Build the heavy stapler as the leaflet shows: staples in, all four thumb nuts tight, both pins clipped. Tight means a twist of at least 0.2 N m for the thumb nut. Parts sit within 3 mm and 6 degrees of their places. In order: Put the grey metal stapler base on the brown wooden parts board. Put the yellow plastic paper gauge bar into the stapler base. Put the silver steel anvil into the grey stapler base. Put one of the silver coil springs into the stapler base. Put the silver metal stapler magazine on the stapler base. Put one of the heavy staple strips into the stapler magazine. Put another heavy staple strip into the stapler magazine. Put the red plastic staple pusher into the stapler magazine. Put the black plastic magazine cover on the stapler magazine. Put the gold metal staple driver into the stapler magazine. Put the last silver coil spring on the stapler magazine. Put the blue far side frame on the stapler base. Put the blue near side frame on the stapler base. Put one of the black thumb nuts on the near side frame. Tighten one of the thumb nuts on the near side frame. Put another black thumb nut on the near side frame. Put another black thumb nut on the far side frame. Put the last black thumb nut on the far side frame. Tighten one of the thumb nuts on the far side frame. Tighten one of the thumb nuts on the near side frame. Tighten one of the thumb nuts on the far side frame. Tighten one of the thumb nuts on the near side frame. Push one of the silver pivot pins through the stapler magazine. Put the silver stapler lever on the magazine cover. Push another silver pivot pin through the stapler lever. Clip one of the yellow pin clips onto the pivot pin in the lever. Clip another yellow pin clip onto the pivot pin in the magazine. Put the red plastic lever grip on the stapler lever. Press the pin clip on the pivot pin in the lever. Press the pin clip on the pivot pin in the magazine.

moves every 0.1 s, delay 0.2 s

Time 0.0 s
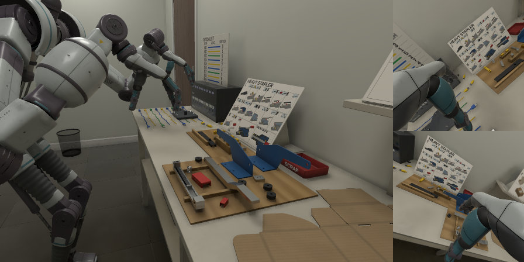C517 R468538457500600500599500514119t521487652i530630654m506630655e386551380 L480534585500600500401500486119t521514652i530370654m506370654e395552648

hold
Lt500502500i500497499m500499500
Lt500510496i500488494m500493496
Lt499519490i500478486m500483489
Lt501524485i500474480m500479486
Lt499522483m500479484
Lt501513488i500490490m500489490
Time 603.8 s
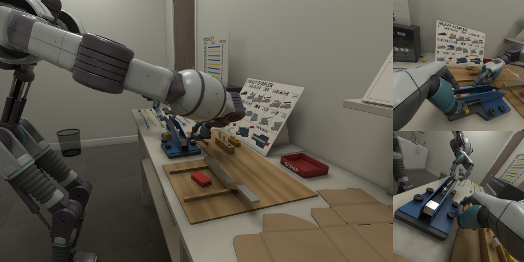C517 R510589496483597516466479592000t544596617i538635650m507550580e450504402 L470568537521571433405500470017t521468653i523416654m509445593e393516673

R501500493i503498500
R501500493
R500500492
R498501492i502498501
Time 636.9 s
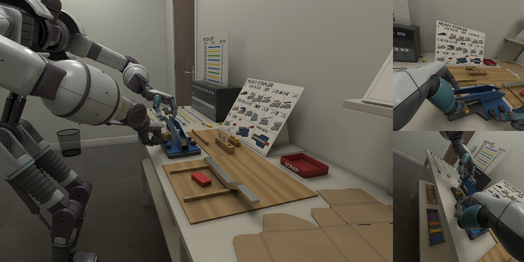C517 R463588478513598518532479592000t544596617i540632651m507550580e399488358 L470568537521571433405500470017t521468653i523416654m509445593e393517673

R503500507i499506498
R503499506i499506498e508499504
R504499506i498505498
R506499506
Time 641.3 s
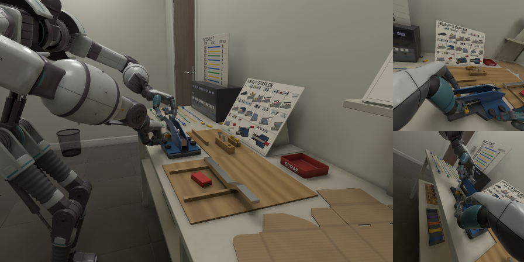C517 R463588478514597518533479592000t544596617i539631651m507550580e399487358 L470568537521571433405500470017t521468653i523416654m509445593e393517673

R502500507i500507497
R503500506
R504500506i499504498
R505500506
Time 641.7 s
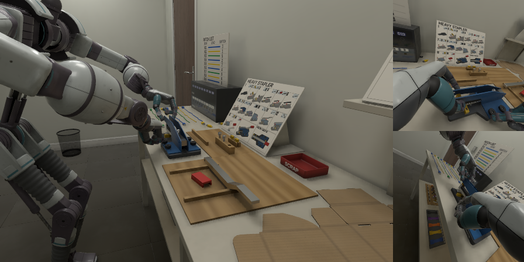C517 R463588481513598518532479592000t544596617i542637649m507550580e401488359 L470568537521571433405500470017t521468653i523416654m509445593e393517673

R505500505i498502500e508499504
R506500504
R506499504i499496502
R506500503i500494502
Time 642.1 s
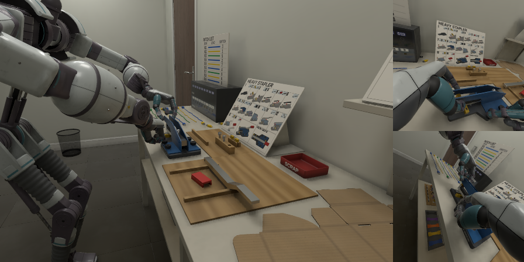C517 R465588484513598518532479592000t544596617i541642647m507550580e404489360 L470568537521571433405500470017t521468653i523416654m509445593e393517673

R507500502i500497501
R508500500i500497501
R508501498i499497501
R507501496i499496501
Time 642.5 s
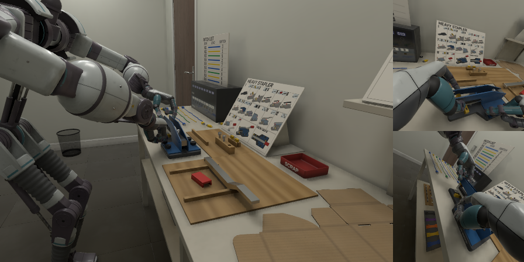C517 R468588485513597518532479592000t544596617i541638649m507550580e407489361 L470568537521571433405500470017t521468653i523416654m509445593e393517673

R506500495
R506499494i498496502
R505500493i498495502
R503501492
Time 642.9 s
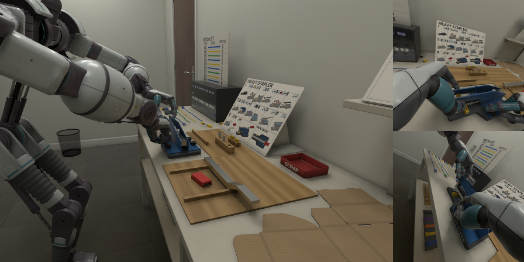C517 R470588484513598518532479592000t544596617i541638648m507550580e408488362 L470568537521571433405500470017t521468653i523416654m509445593e393517673

R501501492i498494502
R500501492
R499501492i500493503
R497501492
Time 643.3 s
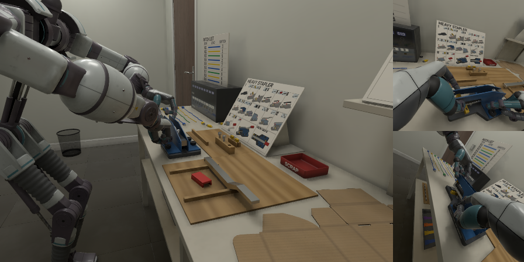C517 R472588482514597518532479592000t544596617i539638649m507550580e407488361 L470568537521571433405500470017t521468653i523416654m509445593e393516673

R496501493
R496500494i502501500
R495500495i503501499
R494500495i503501499
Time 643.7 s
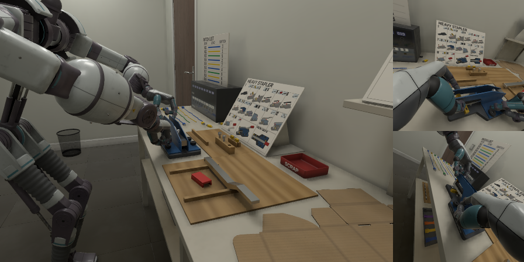C517 R471588478514597518533479592000t544596617i537631652m507550580e404487360 L470568537521571433405500470017t521468653i523416654m509445593e393517673

R492499495i504502499
R490499496i504503499
R490499498i505504499
R490500500i504504498
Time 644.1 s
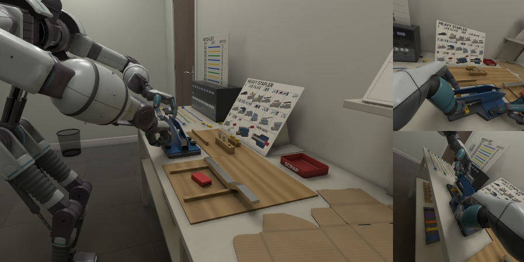C517 R470588476514598517533479592000t544596617i538632651m507550580e401487359 L470568537521571433405500470017t521468653i523416654m509445593e393516673

R491500502i502504498
R491500504i501504498
R492500505
R492500506i500505499
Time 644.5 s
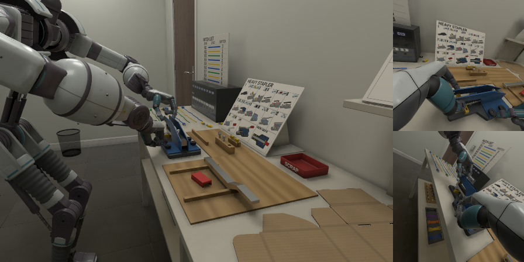C517 R466588475514598518533479592000t544596617i542634650m507550580e399487358 L470568537521571433405500470017t521468653i523416654m509445593e393516673

R491500507
R493499507
Ri499498500
hold
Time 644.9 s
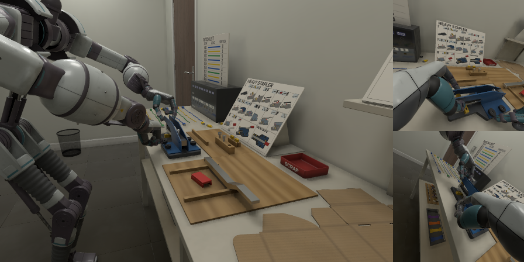C517 R463588477514597518532479592000t544596617i542639649m507550580e398487357 L470568537521571433405500470017t521468653i523416654m509445593e393516673

hold
Ri499499500
hold
hold
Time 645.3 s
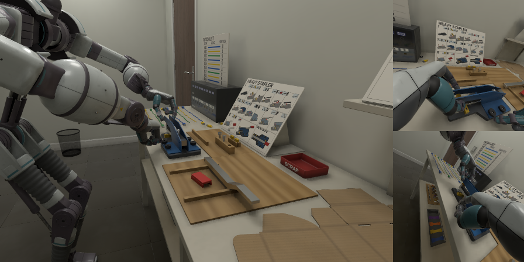C517 R462588478514598518532479592000t544596617i541636649m507550580e398487357 L470568537521571433405500470017t521468653i523416654m509445593e393516673

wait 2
R502501504
R504501508
R505501510
R506500508e511500505
R505499507i499500500
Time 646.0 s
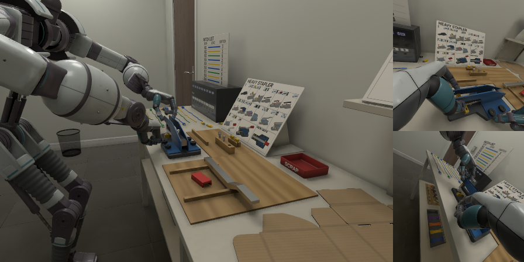C517 R462588480513597518532479592000t544596617i540636649m507550580e400488358 L470568537521571433405500470017t521468653i523416654m509445593e393516673

R505499506i499501500
R505500505i498501500
R507500504i498503500
R507500503
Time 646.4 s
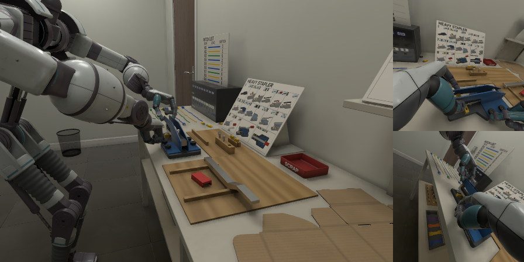C517 R464588483513597518532479592000t544596617i541633650m507550580e404488360 L470568537521571433405500470017t521468653i523416654m509445593e393517673

R508500503i498503499
R508500502i497502499
R509500500
R509500498
